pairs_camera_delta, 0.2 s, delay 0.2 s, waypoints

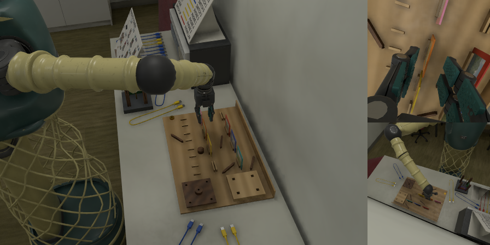R 93 -29 1630, 5 72 70, 98 -15 9, 40. Base. Camera 2068, -5 -72 -70

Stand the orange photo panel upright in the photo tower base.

position x=+1 y=+14 z=+13 | base forward=+0 left=+0 turn_left=+0.0
